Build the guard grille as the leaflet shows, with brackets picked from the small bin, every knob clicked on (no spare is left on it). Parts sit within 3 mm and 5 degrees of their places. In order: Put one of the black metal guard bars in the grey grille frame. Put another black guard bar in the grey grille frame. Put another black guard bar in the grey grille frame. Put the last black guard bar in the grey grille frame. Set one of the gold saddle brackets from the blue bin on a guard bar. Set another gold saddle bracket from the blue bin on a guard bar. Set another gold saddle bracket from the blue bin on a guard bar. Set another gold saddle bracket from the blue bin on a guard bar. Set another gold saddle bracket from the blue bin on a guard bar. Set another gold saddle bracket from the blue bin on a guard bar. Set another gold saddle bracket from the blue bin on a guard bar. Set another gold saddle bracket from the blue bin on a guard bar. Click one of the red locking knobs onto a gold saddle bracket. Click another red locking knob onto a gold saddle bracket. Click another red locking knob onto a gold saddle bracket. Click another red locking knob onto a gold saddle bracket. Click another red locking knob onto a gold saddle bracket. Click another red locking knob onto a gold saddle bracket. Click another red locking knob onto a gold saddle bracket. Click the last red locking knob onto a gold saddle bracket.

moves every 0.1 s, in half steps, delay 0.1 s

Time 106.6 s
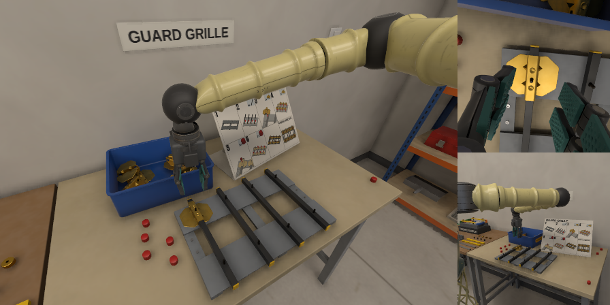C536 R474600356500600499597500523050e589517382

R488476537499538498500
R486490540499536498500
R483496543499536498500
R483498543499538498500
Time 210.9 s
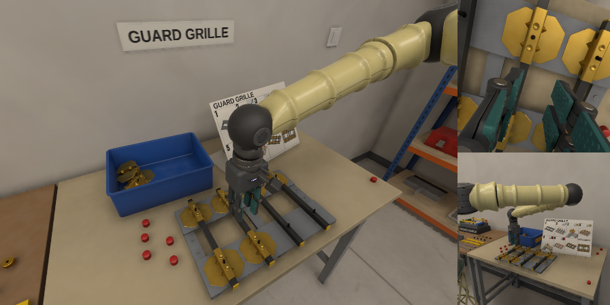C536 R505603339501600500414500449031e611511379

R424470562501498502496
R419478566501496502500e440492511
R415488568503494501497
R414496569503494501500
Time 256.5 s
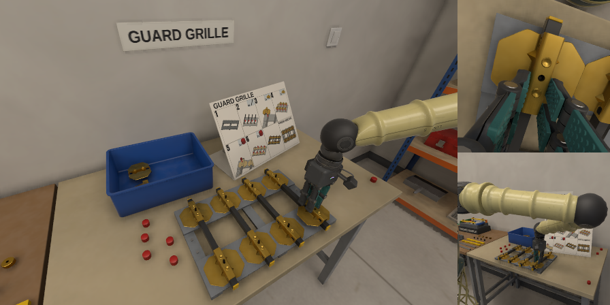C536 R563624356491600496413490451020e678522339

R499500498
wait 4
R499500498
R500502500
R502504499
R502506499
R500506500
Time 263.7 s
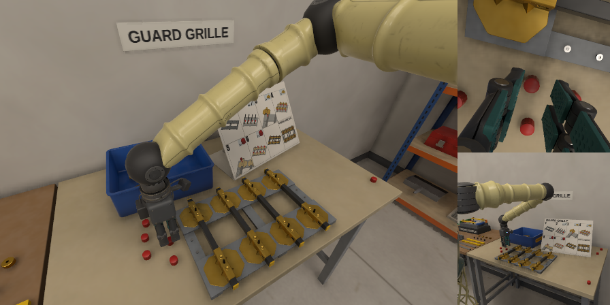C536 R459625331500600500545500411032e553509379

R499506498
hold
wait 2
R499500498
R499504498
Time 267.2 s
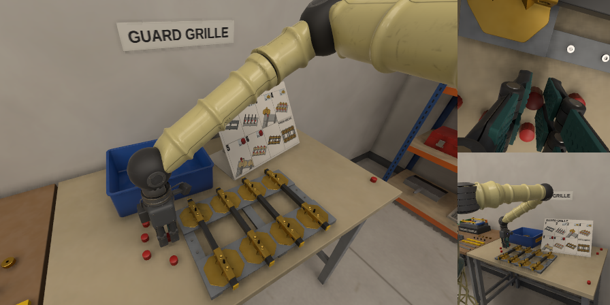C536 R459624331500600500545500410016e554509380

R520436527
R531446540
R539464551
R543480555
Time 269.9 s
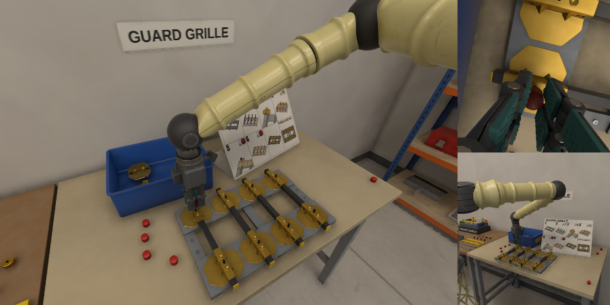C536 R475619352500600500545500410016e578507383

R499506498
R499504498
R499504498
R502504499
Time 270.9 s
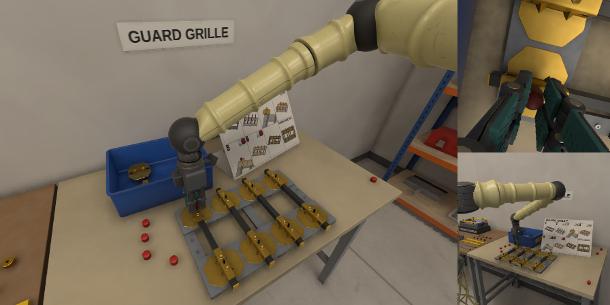C536 R475621352500600500545500410016e578508383

R501502497
R501504497
R501506497
R500508500
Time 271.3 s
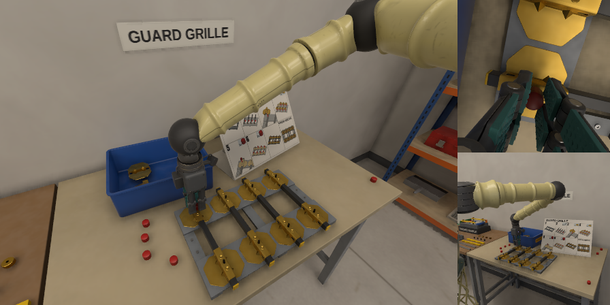C536 R476622352500600500545500410016e577508383

R500508500
R502508499
R501508497
R501506497
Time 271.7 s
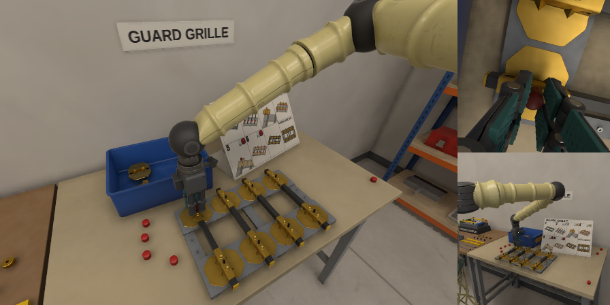C536 R475623352500600500545500410016e576508383

R502506499
R500506500
hold
hold
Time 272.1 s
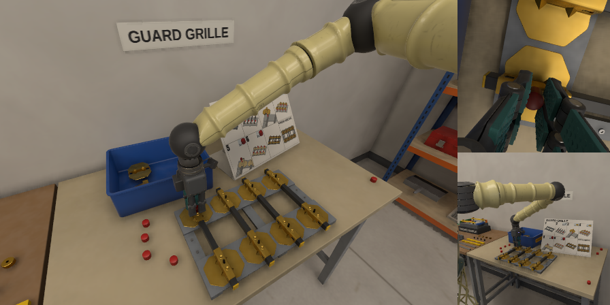C536 R475624352500600500545500411016e576508383

hold
hold
hold
R502502499
hold
R503500501
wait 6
R502498499
hold
R503496498
hold
hold
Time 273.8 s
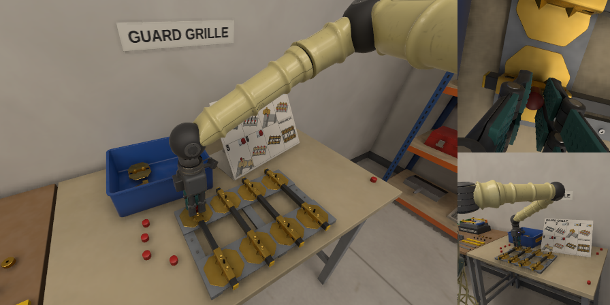C536 R475624352499600500545501410016e577508383

hold
hold
hold
hold
R501498497500500500500
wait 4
R499498498
hold
hold
R499498498500500500516
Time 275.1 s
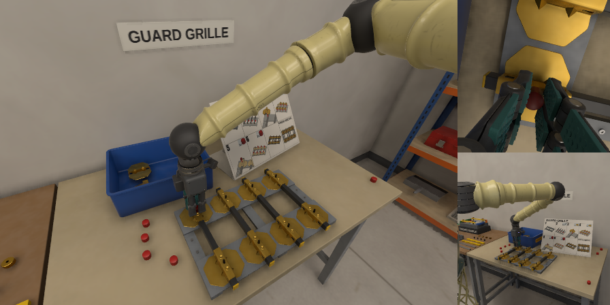C536 R475624352499600501545501410016e576508383

hold
hold
hold
R502500499
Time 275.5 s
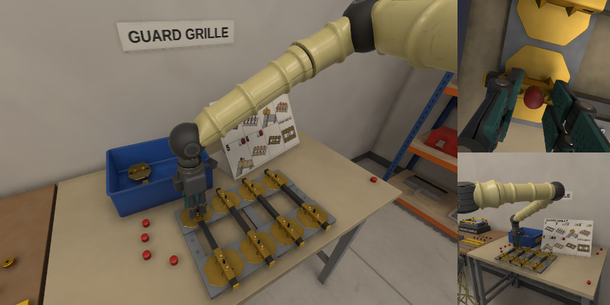C536 R475624352499600501545501411032e576508383

hold
hold
R499498498
R500488500
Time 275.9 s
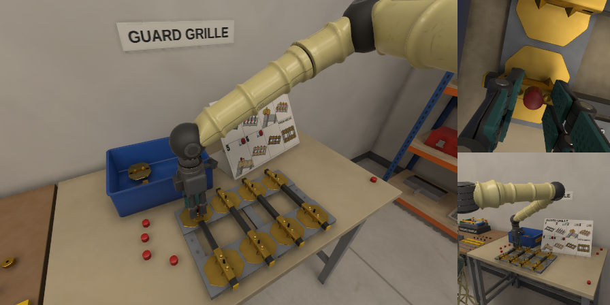C536 R475624352499600500545501410032e576508383

R501478497499500498500
R498466487
R492460474
R483462452
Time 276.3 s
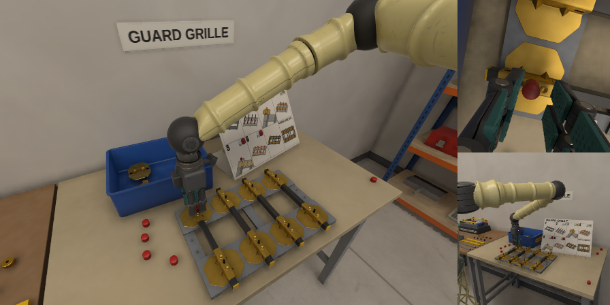C536 R475617349500600500545500410032e577506383

R474470431
R470486414
R470502410e433502493
R475514418
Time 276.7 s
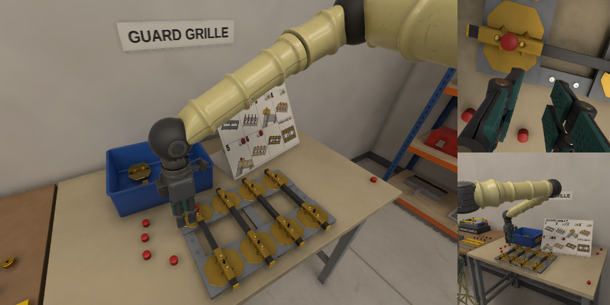C536 R469614332500600500545500411032e565505382

R481522431
R486534447
R490544463
R490544473
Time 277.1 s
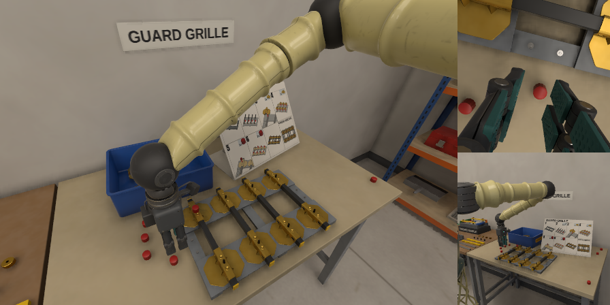C536 R465623320500600500544500410032e553507380

R492540477
R496530486
R499524496e497516499
R502520499
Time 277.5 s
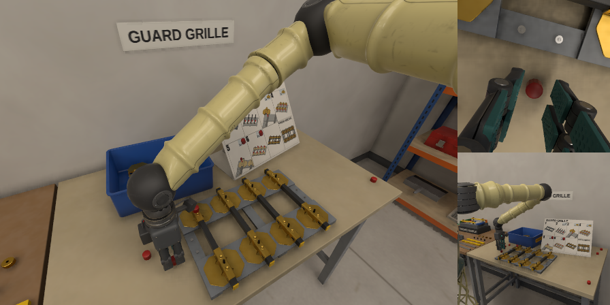C536 R464629318500600500545500410032e549511378

R502520499
R499518496
R499514496
R499508498
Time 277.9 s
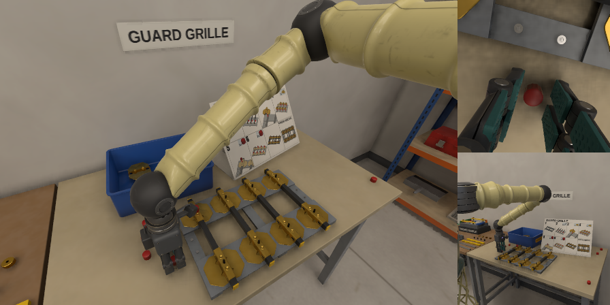C536 R464633317500600500545500410032e547513378

R500504500
R500502500
hold
hold
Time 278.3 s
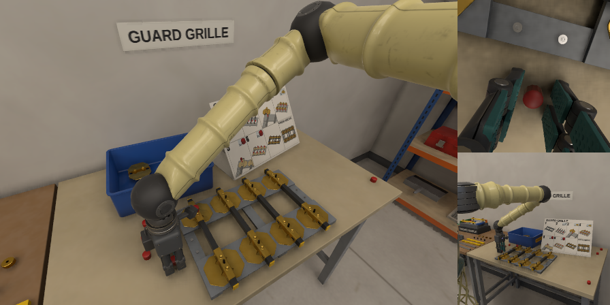C536 R464633317500600500545500410032e547513378

R500498500500500500468
hold
R500500500
hold
hold
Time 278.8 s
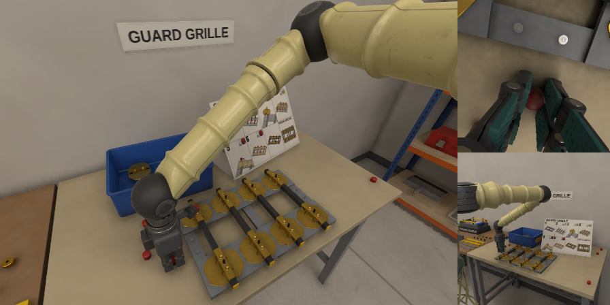C536 R464633317500600500545500410017e547513378

hold
R501492497
R501484497
R499468498
R499454498
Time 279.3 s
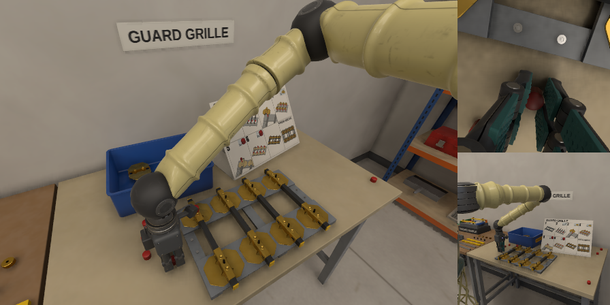C536 R464631317500600500545500410017e548511378

R508440497
R520432494e537476509
R542438491
R561450491
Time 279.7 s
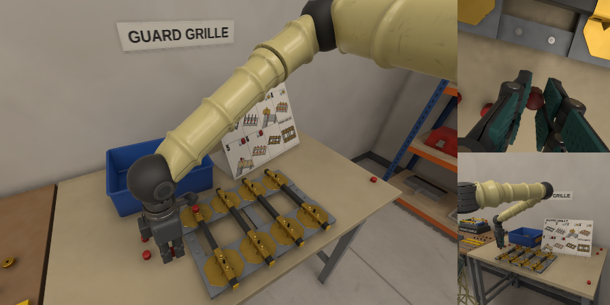C536 R467618316500600500545500410016e556506380

R576470488
R579486486
R576498488
R568504494e561512505
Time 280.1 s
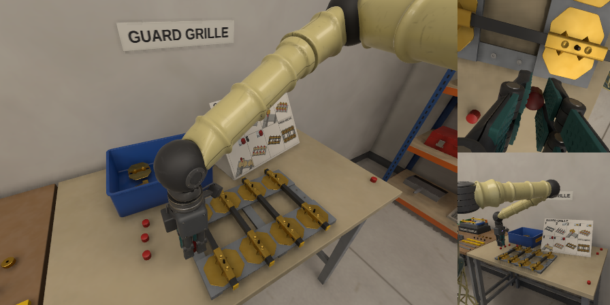C536 R484612314499600500545500410016e571505382

R552510495
R537518495
R527522494
R524522496
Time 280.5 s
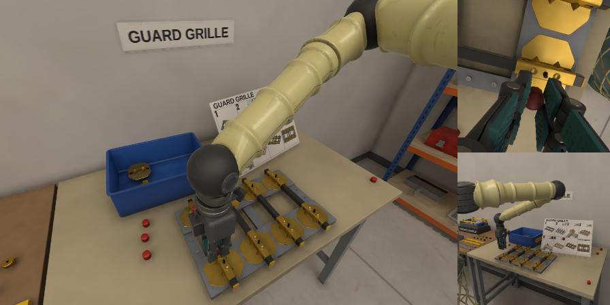C536 R495616313500600500545500411016e578508383

R518516498
R511512498
R503508498
R499508498
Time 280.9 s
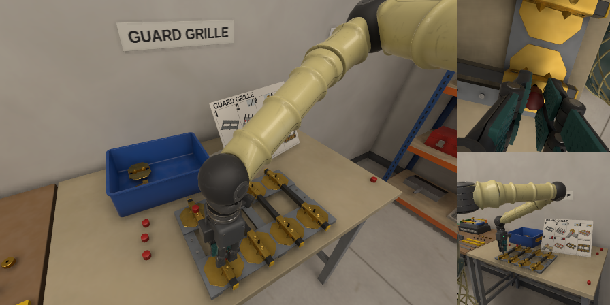C536 R497619313500600500545500410016e580509383

R499506498
R501506497
R502506499
R502506499
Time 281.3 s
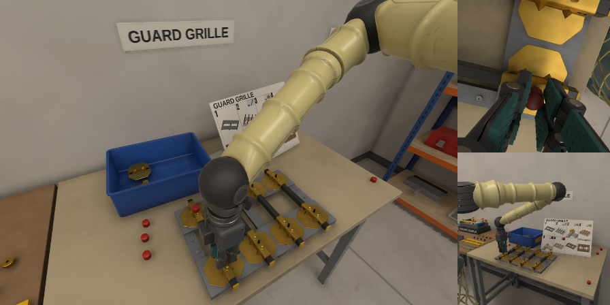C536 R497620313500600500545500410016e579509383

hold
R499502498
hold
hold
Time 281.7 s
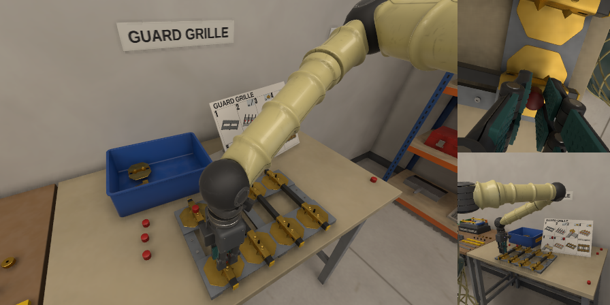C536 R497621312500600500545500410016e578509383

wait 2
R500500500
hold
R500502500
R500504500
R500504500
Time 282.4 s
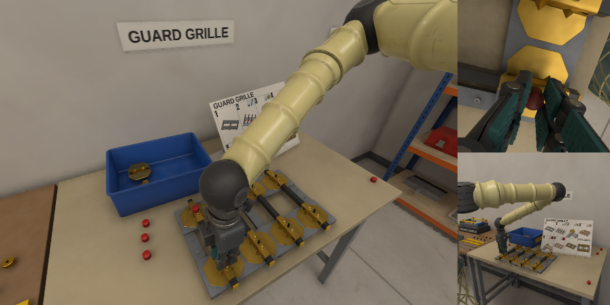C536 R497622313500600500545500410016e578509383

R500506500
R500508500
R502510499
R502508499
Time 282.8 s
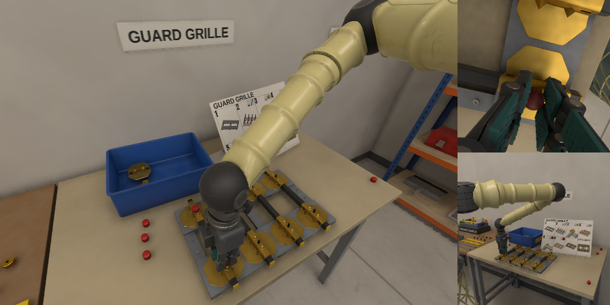C536 R497623313500600500545500410016e578510383

R500506500
R500504500
R500504500
R500506500
R500508500
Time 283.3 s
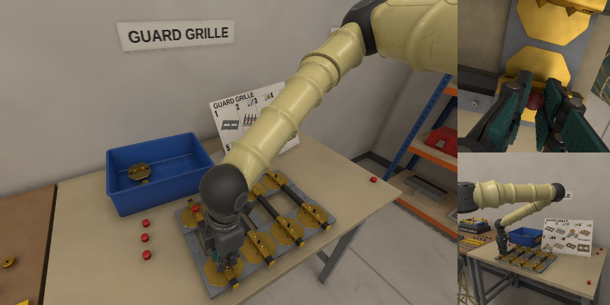C536 R497624313500600500545500411016e577510383

hold
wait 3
R501504502
R500502500
R500498500
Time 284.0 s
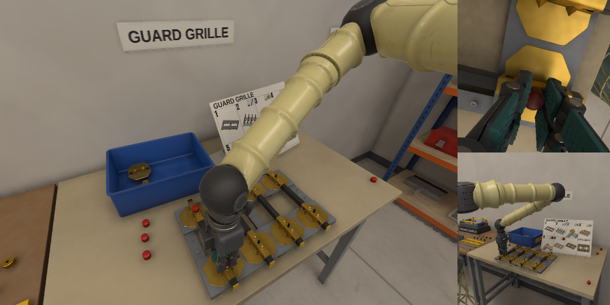C536 R497624313500600500545500411016e577510383

R500496500
R500492500
R502492499
hold
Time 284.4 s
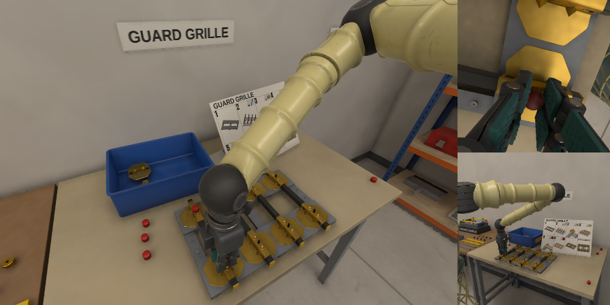C536 R497623313500600500545500410016e577510383

hold
hold
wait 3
R499496498
hold
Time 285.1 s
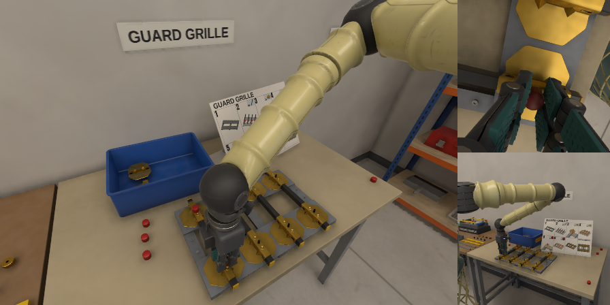C536 R497623313500600500545500410016e577510383

R502492499
R503490501
R503492501
R500494500
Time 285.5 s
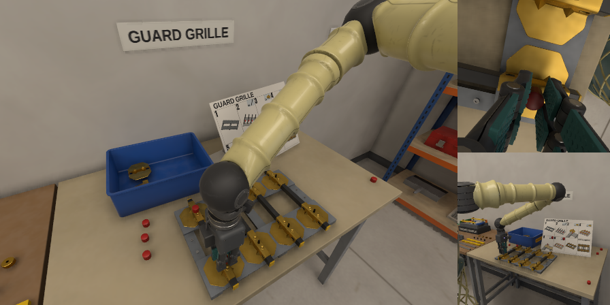C536 R498621313500600500545500410016e579509383

hold
hold
hold
hold
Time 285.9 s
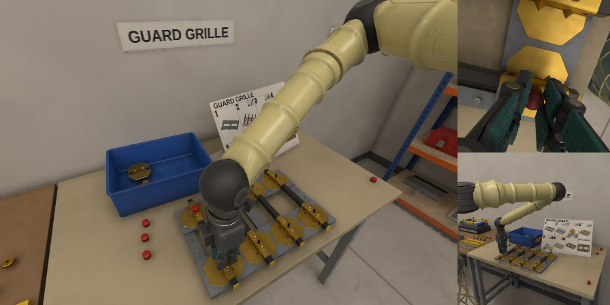C536 R497621313500600500545500410016e579509383

hold
R500500500
hold
R499502498
hold
R500504500
R500506500
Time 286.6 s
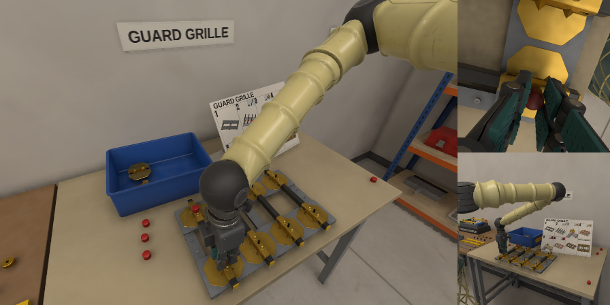C536 R497622313500600500545500410016e578509383

R500508500
R500510500e503510501
R500510500
R502508499
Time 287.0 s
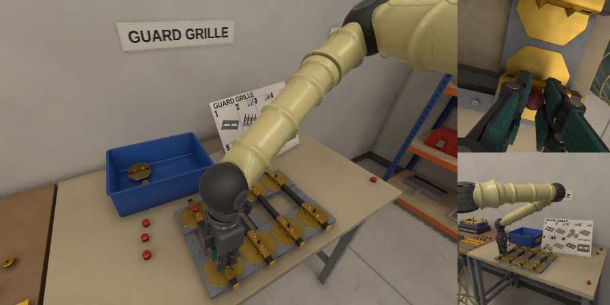C536 R497624313500600500545500410016e578511383

R502508499
R502506499
R503508501
hold
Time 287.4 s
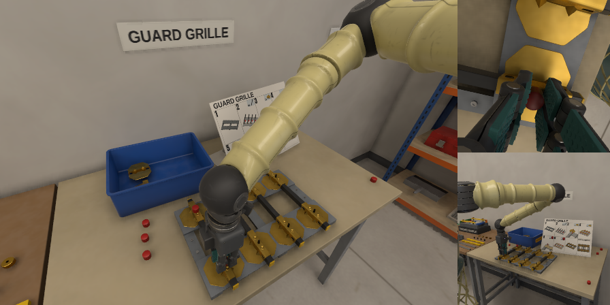C536 R497624313500600500545500411016e578511383

R503510501
R501512502
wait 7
R501508502
R501506502
R501502502
R503500501
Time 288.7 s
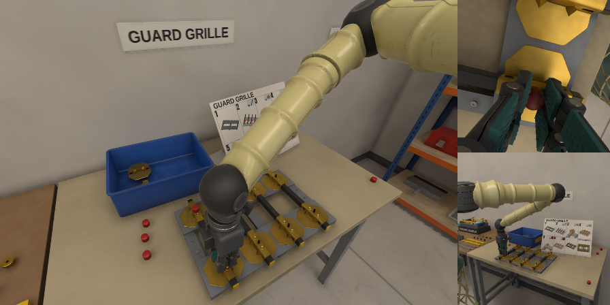C536 R497624313500600499545499411016e578511383

R503496501
R501496502
hold
hold
